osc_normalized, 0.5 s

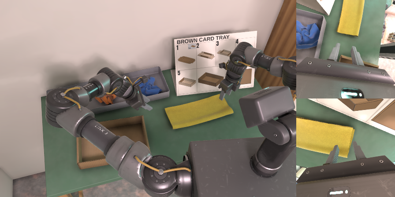R 627 -116 68, -2 8 -100, 60 -80 -8, 44. L 536 274 151, 12 -56 -82, -98 -21 0, 36. Base. Camera -242 295 1203, 61 -2 -79, -6 -100 -2

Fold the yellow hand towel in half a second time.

[-0.031, -0.009, -0.058, 0.003, 0.040, -0.391, 0.15, 0.000, 0.000, 0.000, 0.000, 0.000, 0.000, 0.35, 0.000, 0.000, 0.000]
